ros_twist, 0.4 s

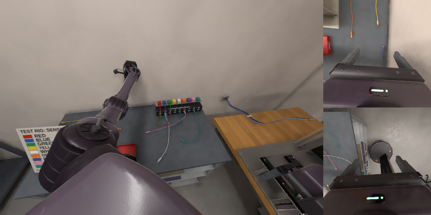R 325 -157 1238, 0 0 -100, -56 -83 0, 110. L 437 725 1077, -27 25 -93, 68 73 0, 103. Base. Head 42 45. Camera 116 57 1583, 52 47 -71, 67 -74 0

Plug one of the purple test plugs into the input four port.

right_twist: {linear: {x: 0.000, y: 0.000, z: 0.000}, angular: {x: 0.00, y: 0.00, z: 0.00}}
right_gripper: {position: 0.110}
left_twist: {linear: {x: 0.000, y: -0.003, z: -0.001}, angular: {x: 0.00, y: 0.00, z: 0.00}}
left_gripper: {position: 0.100}
cmd_vel: {linear: {x: 0.000, y: 0.000}, angular: {z: 0.000}}
head: {pan: 0.00, tilt: 0.00}
